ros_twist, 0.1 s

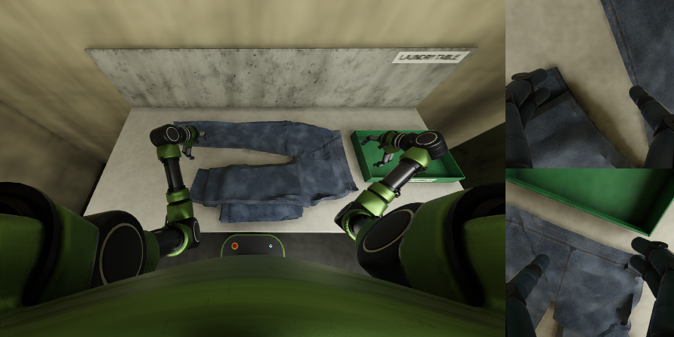R 515 -555 152, 17 0 -98, -90 -41 -16, 95, tips 0 -57 146, 12 55 147, -12 55 147. L 559 262 137, 17 1 -98, 80 -58 14, 94, tips 0 56 146, 12 -55 147, -12 -55 147. Base. Head 0 63. Camera 94 -7 826, 45 0 -89, 0 -100 0

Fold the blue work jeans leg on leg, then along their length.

right_twist: {linear: {x: 0.000, y: 0.000, z: 0.000}, angular: {x: 0.00, y: 0.00, z: 0.00}}
right_gripper: {position: 0.095}
right_thumb: {thumb_x: 0.000, thumb_y: 0.000, thumb_z: 0.000}
right_index: {index_x: 0.000, index_y: 0.000, index_z: 0.000}
right_middle: {middle_x: 0.000, middle_y: 0.000, middle_z: 0.000}
left_twist: {linear: {x: 0.000, y: 0.000, z: 0.000}, angular: {x: 0.00, y: 0.00, z: 0.00}}
left_gripper: {position: 0.095}
left_thumb: {thumb_x: 0.000, thumb_y: 0.000, thumb_z: 0.000}
left_index: {index_x: 0.000, index_y: 0.000, index_z: 0.000}
left_middle: {middle_x: 0.000, middle_y: 0.000, middle_z: 0.000}
cmd_vel: {linear: {x: -0.029, y: -0.059}, angular: {z: 0.00}}
head: {pan: 0.00, tilt: 0.00}
